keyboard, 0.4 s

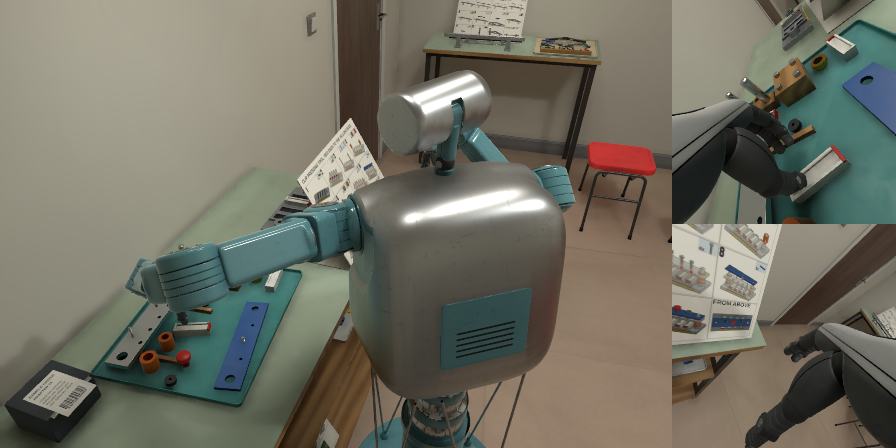R 266 745 1332, 0 100 0, -25 0 97, 96, tips 15 -12 123, 21 106 124, 4 106 125. L -380 840 872, 0 100 1, 1 1 -100, 36, tips 15 -21 125, 24 -73 125, 6 -72 125. Base. Camera 898, -2 57 82, 100 3 0

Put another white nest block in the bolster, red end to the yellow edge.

L> a6 f4 s15 q1 x1
